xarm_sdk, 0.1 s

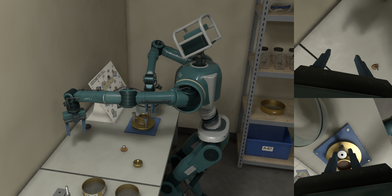R 315 16 88, 0 1 -100, -95 32 1, 32. L 594 421 130, -1 0 -100, -72 -69 0, 71. Base. Camera -175 1576 989, 28 -85 -45, -95 -30 -1
right.set_servo_cartesian([314.5, 15.9, 87.7, 179.6, 0.7, -108.4])
right.set_gripper_position(245)
left.set_servo_cartesian([593.6, 420.9, 130.1, 179.8, 0.5, -46.1])
left.set_gripper_position(551)
base.move(0.0, 0.0, 0.0)

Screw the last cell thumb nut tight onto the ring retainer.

right.set_servo_cartesian([314.7, 15.9, 87.4, 180.1, 0.4, -80.6])
left.set_servo_cartesian([593.5, 421.0, 130.1, 179.8, 0.5, -46.1])
